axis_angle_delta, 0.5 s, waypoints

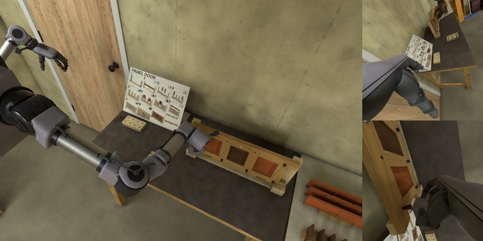R 474 -591 228, 76 50 -42, -29 -31 -91, 12, tips 15 27 109, 23 66 109, 5 43 74, -11 41 66, -27 37 59. L 440 260 373, 0 1 -100, -50 87 1, 96, tips 15 12 123, 26 -105 124, 5 -106 125, -16 -106 122, -40 -102 103. Base. Camera -194 -817 1141, 60 29 -74, 45 -89 2

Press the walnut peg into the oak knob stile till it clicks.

right position: -0.2 0.0 0.1; rotation: 0.10 -0.51 -0.86 2.4; gripper: 1.6; thumb: 0.0 -0.4 0.5; index: 0.0 0.6 0.8; middle: 0.0 0.0 0.0; ring: 0.0 0.0 0.0; little: 0.0 0.1 0.0
left position: 0.0 0.0 0.0; rotation: 0.93 -0.37 -0.04 0.1
base: 0.0 0.0 0.0
